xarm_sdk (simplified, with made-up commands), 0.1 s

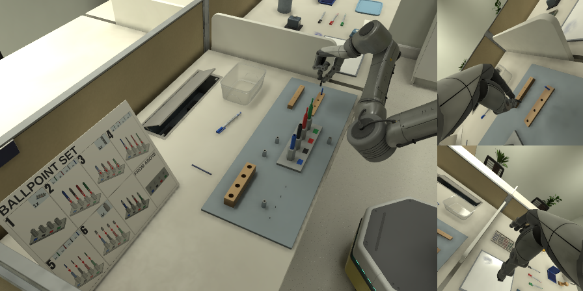R 605 -320 417, 0 0 -100, 100 0 0, 104, tips 9 -10 133, 25 112 135, 7 113 135, -11 113 131. L 582 -35 137, 15 16 -98, -93 35 -8, 0, tips 17 -40 134, 18 -57 136, 7 -47 73, -11 -45 65. Base. Camera 395 1125 865, 33 -65 -69, -89 -46 1
right.set_servo_cartesian([604.7, -320.3, 416.7, -179.9, -0.2, 90.0])
right.set_gripper_position(850)
right.move_thumb(8.8, -9.9, 133.1)
right.move_index(24.9, 112.2, 134.9)
right.move_middle(6.5, 112.7, 135.3)
right.move_ring(-11.4, 113.1, 131.4)
left.set_servo_cartesian([582.3, -34.7, 137.0, -175.3, 11.8, -109.4])
left.set_gripper_position(0)
left.move_thumb(16.9, -40.3, 133.9)
left.move_index(17.7, -57.5, 135.5)
left.move_middle(6.7, -47.3, 73.1)
left.move_ring(-11.0, -44.8, 65.2)
base.move(0.0, 0.0, 0.0)

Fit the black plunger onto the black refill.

right.set_servo_cartesian([604.5, -319.3, 417.1, -179.9, 0.0, 90.0])
left.set_servo_cartesian([581.5, 22.3, 173.2, -175.6, 12.0, -109.3])
left.move_thumb(16.8, -44.7, 133.2)
left.move_index(18.6, -52.1, 133.8)
left.move_middle(6.7, -47.3, 72.7)
left.move_ring(-11.0, -44.7, 65.3)
